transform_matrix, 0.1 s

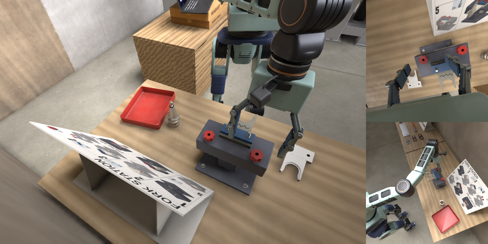R 725 -55 192, 14 -7 -99, -38 -92 1, 106. Camera 1001 -170 579, -63 -13 -76, -13 99 -7
matrix: 0.913 -0.384 0.140 0.725 -0.378 -0.923 -0.069 -0.055 0.156 0.010 -0.988 0.192; gripper: 0.106

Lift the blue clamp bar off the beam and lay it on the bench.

matrix: 0.880 -0.385 0.277 0.710 -0.367 -0.923 -0.116 -0.065 0.300 0.000 -0.954 0.192
